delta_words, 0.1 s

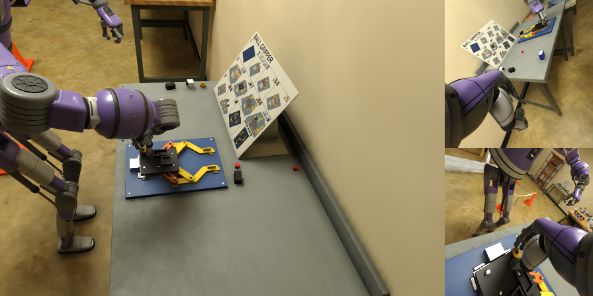R -181 674 655, 1 100 1, -71 0 71, 29, tips 15 25 124, 24 68 126, 6 69 125, -10 40 66. L -415 618 1230, -1 100 -1, -84 -1 54, 17, tips 17 -25 107, 17 -69 108, 6 -44 74, -10 -40 66. Base. Camera 1575, 7 70 71, 100 -10 0

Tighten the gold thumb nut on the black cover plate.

R right 0 tipnear 1 ccw 29 close 1t500500500i500500500m500499500r500500500 L right 0 tipaway 0 open 1t500500500i500500500m500500500r500500499 B500500500
